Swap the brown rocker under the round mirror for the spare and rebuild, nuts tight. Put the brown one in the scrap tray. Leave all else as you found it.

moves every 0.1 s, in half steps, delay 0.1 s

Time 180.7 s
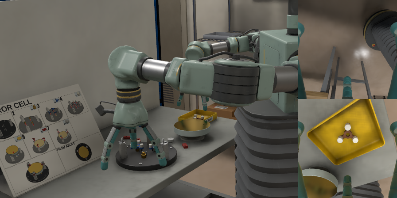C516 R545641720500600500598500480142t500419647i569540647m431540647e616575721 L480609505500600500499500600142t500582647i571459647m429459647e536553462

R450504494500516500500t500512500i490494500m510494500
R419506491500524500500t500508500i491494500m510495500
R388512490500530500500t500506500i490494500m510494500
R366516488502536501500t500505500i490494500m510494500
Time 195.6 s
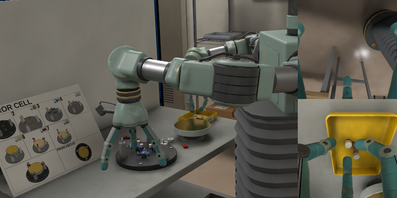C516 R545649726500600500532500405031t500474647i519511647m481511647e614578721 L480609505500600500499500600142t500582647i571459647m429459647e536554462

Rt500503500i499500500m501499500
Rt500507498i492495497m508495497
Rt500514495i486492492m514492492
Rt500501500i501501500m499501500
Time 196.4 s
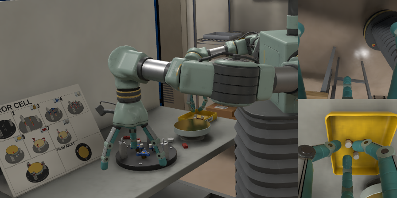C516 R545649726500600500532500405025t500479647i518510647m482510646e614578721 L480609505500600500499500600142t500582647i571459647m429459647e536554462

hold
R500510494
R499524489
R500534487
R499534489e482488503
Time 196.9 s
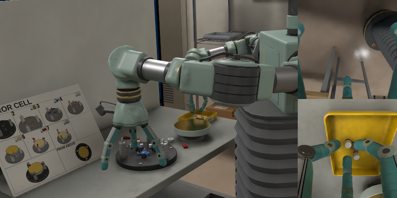C516 R544652725500600500532500405026t500478647i518511647m481511647e613578721 L480609505500600500499500600142t500582647i571459647m429459647e536554462

R500524494
R501510496
hold
Rt500505500i496498500m504498500
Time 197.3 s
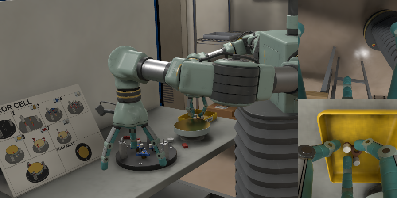C516 R544656724500600500532500405026t500478647i518511647m481511647e612576721 L480609505500600500499500600142t500582647i571459647m429459647e536554462

R503498497t500506500i495497500
R501498496t500506500m505497500
Rt500506500i495497500m505497500
R501498496t500506500i495497500m505497500
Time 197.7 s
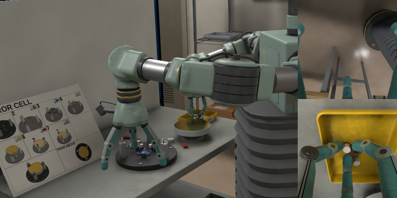C516 R544656724500600500532500405016t500484647i514508647m485508647e612576721 L480609505500600500499500600142t500582647i571459647m429459647e536554462

Rt500506500i495497500m505497500
Rt500500499i500500499m505497499
Rt500504498i496497498m502499499
Rt500507497i492495496m506497497
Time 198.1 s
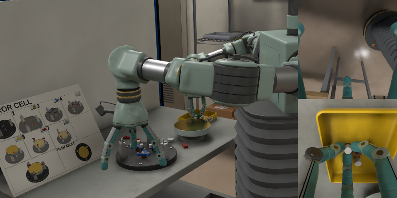C516 R544656724500600500532500405010t500487647i513508647m490506647e612576721 L480609505500600500499500600142t500582647i571459647m429459647e536554462

Rm504498497
Rt500506498i493495497
Ri494495497
hold
R501492498
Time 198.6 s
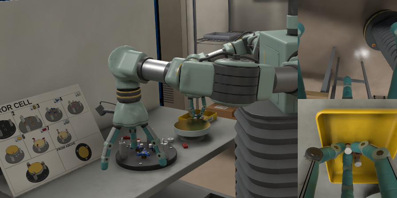C516 R544656724500600500532500405009t500488648i512508648m490506646e612576721 L480609505500600500499500600142t500582647i571459647m429459647e536554462

R501484498
R499470496500496500500
R499450489500490500500
R485438466500478500500
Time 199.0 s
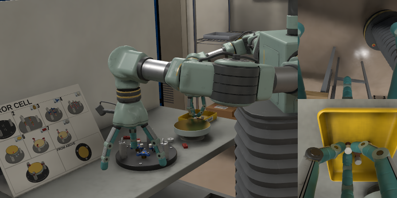C516 R543654724500600500533500406009t500488648i512508648m490506646e612576721 L480609505500600500499500600142t500582647i571459647m429459647e536554462

R464434431500470500500
R440440393500460500500
R426446363500454500500
R419452349501448498500
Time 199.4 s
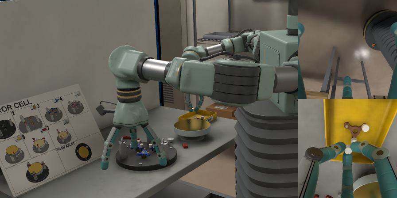C516 R537644713499600500549500413009t500488648i512508648m490506646e604573722 L480609505500600500499500600142t500582647i571459647m429459647e536554462

R419460343500444500500
R419462345500440500500i495494496
R418464347500438500500e346450465
R417464350500436500500
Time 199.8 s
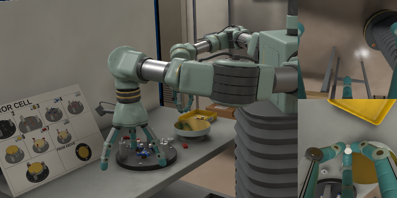C516 R523638688500600500573500432009t500488648i512508647m490506646e582566720 L480609505500600500499500600142t500582647i571459647m429459647e536554462

R414466352498436499500
R417468350498436499500
R422466346498436501500
R425468343499436502500
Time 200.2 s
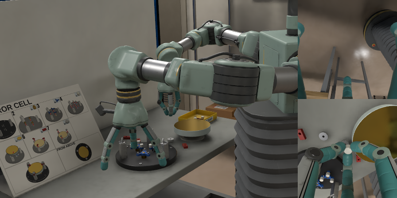C516 R509633664501600500593500463009t500488648i512507647m490506646e557559709 L480609505500600500499500600142t500582647i571459647m429459647e536554462

R421472343499438502500
R422488348500440500500
R424510355498444499500t500506497i493495497
R437530369498448499500m504497498e401508383
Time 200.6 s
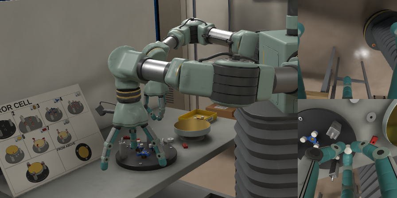C516 R496629639500600501600500497009t500488648i512507647m490507646e535555691 L480609505500600500499500600142t500582647i571459647m429459647e536554462

R448540387498452501500t500507497i493494497m504496498
R461544411499458502500
R471540435499464502500
R481536459499474502500
